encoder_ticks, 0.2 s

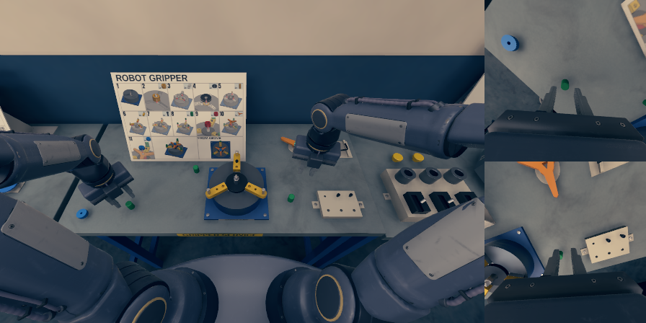R joints 7 17 19 113 -29 59 43, 394 -193 110, 0 1 -100, -25 -97 -1, 22. L joints -25 12 -53 121 -12 43 26, 326 353 60, 0 0 -100, 70 -71 0, 35. Torso joints 502. Base. Head 0 54. Camera 45 0 645, 58 0 -81, 0 -100 0
2129,2238,2270,3332,1715,2719,2538,22,1764,2187,1445,3430,1911,2534,2347,35,502,0,0,2048,2046,2668

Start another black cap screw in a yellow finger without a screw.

2231,2195,2271,3359,1712,2700,2214,22,1764,2187,1445,3430,1910,2533,2348,35,502,0,0,2048,2046,2667
